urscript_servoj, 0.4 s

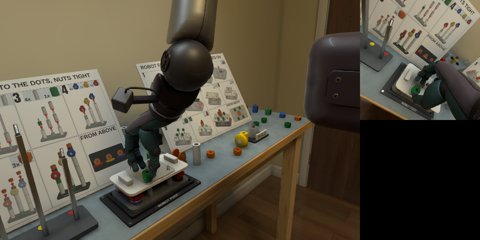R joints -5 57 24 125 35 -45 -25, 435 162 84, 0 2 -100, 100 4 0, 29, tips 15 25 124, 24 69 126, 6 69 126, -10 40 66, -21 39 60. Torso joints 866. Base. Camera 51 398 329, 71 -63 -31, -68 -74 -6
servoj([-0.0818, 0.9986, 0.4112, 2.1739, 0.6113, -0.7854, -0.4417])
rq_move(179)
set_thumb([0.015, 0.025, 0.124])
set_index([0.024, 0.069, 0.126])
set_middle([0.006, 0.069, 0.126])
set_ring([-0.010, 0.040, 0.066])
set_little([-0.021, 0.039, 0.060])
set_torso([0.866])
set_base([0.000, 0.000, 0.0000])

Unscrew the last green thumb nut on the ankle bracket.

servoj([-0.2328, 1.0858, 0.5399, 1.8846, 1.6571, -1.1232, -0.2679])
rq_move(177)
set_thumb([0.015, 0.024, 0.125])
set_index([0.024, 0.069, 0.125])
set_middle([0.006, 0.070, 0.125])
set_little([-0.021, 0.039, 0.059])
set_base([0.000, 0.000, 0.0002])
